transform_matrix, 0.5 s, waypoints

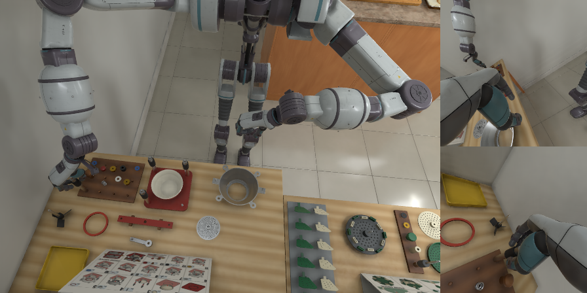R 654 -650 122, -15 -9 -98, 60 -80 -2, 26, tips 22 35 153, 33 82 154, 9 80 154. L 414 23 226, -2 -2 -100, 2 100 -2, 23, tips 21 -28 153, 22 -88 154, 9 -54 93. Base. Camera 996 -63 1113, -50 -2 -87, -10 99 3
right matrix: 0.785 0.602 -0.147 0.654 0.595 -0.798 -0.092 -0.650 -0.172 -0.015 -0.985 0.122; gripper: 0.026; thumb: 0.022 0.035 0.153; index: 0.033 0.082 0.154; middle: 0.009 0.080 0.154
left matrix: -1.000 0.020 -0.024 0.414 0.021 1.000 -0.018 0.023 0.023 -0.018 -1.000 0.226; gripper: 0.023; thumb: 0.021 -0.028 0.153; index: 0.022 -0.088 0.154; middle: 0.009 -0.054 0.093
base: 0.000 0.000 0.000

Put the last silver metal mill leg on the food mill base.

right matrix: 0.778 0.611 -0.146 0.654 0.603 -0.792 -0.097 -0.649 -0.175 -0.012 -0.984 0.122; gripper: 0.020; index: 0.033 0.074 0.154; middle: 0.009 0.078 0.154
left matrix: -1.000 0.020 -0.024 0.414 0.021 1.000 -0.018 0.023 0.024 -0.018 -1.000 0.226; index: 0.022 -0.089 0.154
